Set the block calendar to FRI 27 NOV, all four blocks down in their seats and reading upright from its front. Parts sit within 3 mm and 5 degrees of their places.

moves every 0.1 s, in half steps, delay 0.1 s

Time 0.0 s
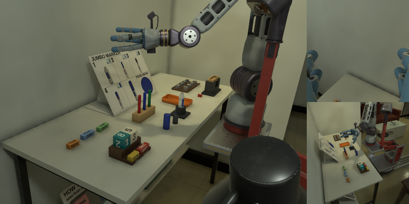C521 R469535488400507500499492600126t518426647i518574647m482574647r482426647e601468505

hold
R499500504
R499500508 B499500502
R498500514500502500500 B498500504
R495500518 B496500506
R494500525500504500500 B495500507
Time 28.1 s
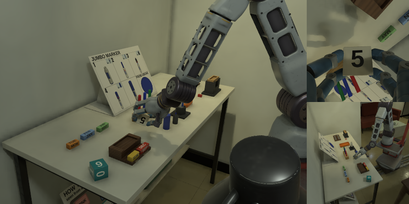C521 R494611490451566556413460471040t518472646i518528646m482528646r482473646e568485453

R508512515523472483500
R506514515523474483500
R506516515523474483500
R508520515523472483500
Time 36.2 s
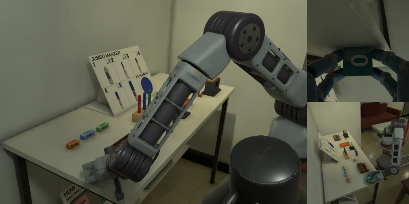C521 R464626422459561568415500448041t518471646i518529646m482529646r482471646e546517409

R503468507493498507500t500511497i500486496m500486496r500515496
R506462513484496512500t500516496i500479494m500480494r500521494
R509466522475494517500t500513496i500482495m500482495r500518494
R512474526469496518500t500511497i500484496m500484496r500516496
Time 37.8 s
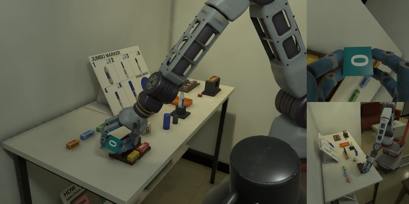C521 R472611440443582505418443489040t518472646i518529647m482529646r482472646e567486444

R512494530463512493500
R512494530465512493500
R512494530465512493500
R511494532463510493500
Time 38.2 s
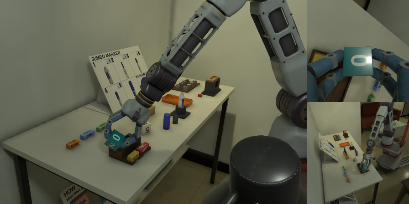C521 R474610445446584490416447508040t518472646i518529647m482529646r482472646e569485450

R511494532463510491500
R511496532465512489500
R511496532466512485500
R511498534466510483500
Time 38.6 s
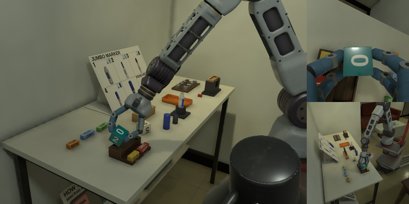C521 R477609451451583472414458528040t518472646i518529647m482529646r482472646e569485458

R511498534468510481500
R513500534469510477500t500507498i500490497
R513500536471508476500
R514504542473508476500
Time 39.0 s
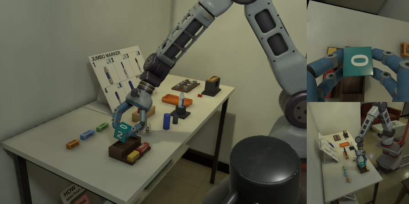C521 R480608458461581456412480542040t518472646i518528646m482529646r482472646e567487467

R515510547477508476500
R515518539486508482500t500508498i500488497m500488497r500512497
R511526524493506491500t500509498i500487497
R504520511
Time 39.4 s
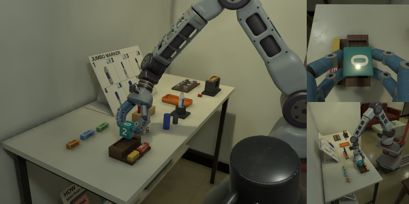C521 R483612466469579447413499549040t518472646i518528646m482528646r482472646e563492476

R501510504500500498500
hold
hold
R500506498502500500500
